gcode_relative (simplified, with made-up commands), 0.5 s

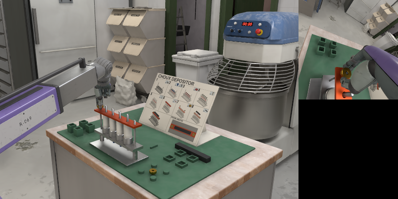R 718 371 1100, 0 -1 -100, 51 86 -1, 22, tips 14 28 121, 24 64 123, 6 66 123, -8 28 66, -16 31 57. Base. Camera -36 -784 1550, 65 70 -30, 73 -68 0

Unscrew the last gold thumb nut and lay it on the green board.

G91 G1 X-0.5 Y-0.4 Z4.3 A0.4 B0.0 C18.7 S7.2
M100 (ring) 0.1 0.4 -1.0
